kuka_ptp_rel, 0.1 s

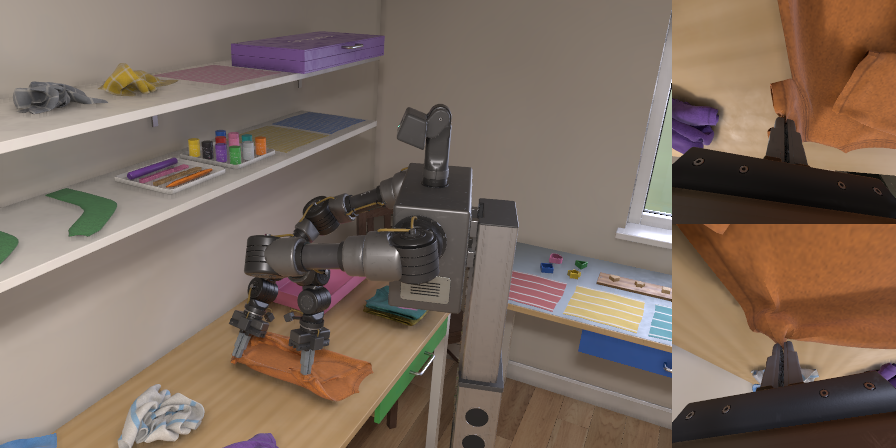R joints 68 11 -111 63 -24 -2 63, 609 -4 54, 25 50 -83, -96 25 -14, 3. L joints 81 -6 -125 105 -72 -16 -17, 367 86 97, 6 23 -97, -63 -75 -21, 2. Torso joints 845. Base. Camera -11 1496 1152, 19 -90 -38, -98 -21 2

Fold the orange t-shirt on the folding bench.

R: PTP_REL {A1 -0.58, A2 1.76, A3 0.13, A4 1.66, A5 2.22, A6 -0.41, A7 -1.39}
R: GRIP(1.8)
L: PTP_REL {A1 -0.20, A2 -2.87, A3 0.05, A4 -2.17, A5 -1.12, A6 1.42, A7 1.04}
L: GRIP(1.0)
